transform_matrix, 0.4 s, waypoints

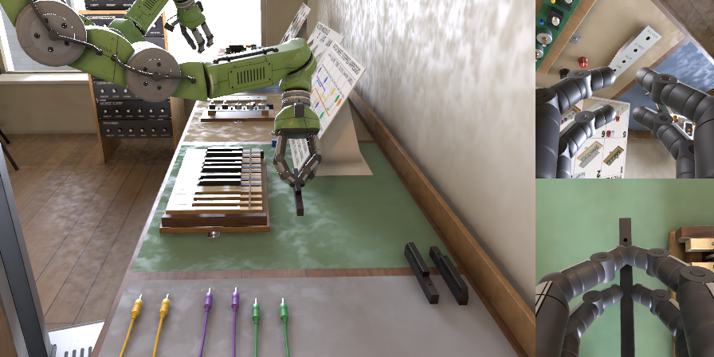R 552 -235 84, -13 -53 -84, -97 25 0, 0, tips 19 -3 146, 18 7 146, -18 11 146, -18 -9 146. L 483 525 238, 32 42 -85, -44 86 26, 15, tips 19 16 146, 18 -16 146, -18 -16 146, -18 15 146. Base. Camera 250 -1051 486, 25 87 -42, 96 -28 0
right matrix: -0.208 -0.969 -0.134 0.552 -0.813 0.247 -0.527 -0.235 0.544 -0.001 -0.839 0.084; gripper: 0.000; thumb: 0.019 -0.003 0.146; index: 0.018 0.007 0.146; middle: -0.018 0.011 0.146; ring: -0.018 -0.009 0.146
left matrix: -0.840 -0.441 0.316 0.483 -0.293 0.859 0.420 0.525 -0.456 0.260 -0.851 0.238; gripper: 0.015; thumb: 0.019 0.016 0.146; index: 0.018 -0.016 0.146; middle: -0.018 -0.016 0.146; ring: -0.018 0.015 0.146
base: 0.000 0.000 0.000

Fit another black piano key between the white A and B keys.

right matrix: 0.071 -0.996 0.048 0.522 -0.826 -0.086 -0.557 -0.234 0.559 0.000 -0.829 0.125; thumb: 0.019 0.026 0.125; index: 0.018 -0.033 0.115; middle: -0.018 -0.030 0.116; ring: -0.018 0.032 0.116
left matrix: -0.840 -0.441 0.316 0.483 -0.293 0.859 0.420 0.525 -0.457 0.260 -0.851 0.239; thumb: 0.019 0.015 0.146; index: 0.018 -0.015 0.146; middle: -0.018 -0.015 0.147
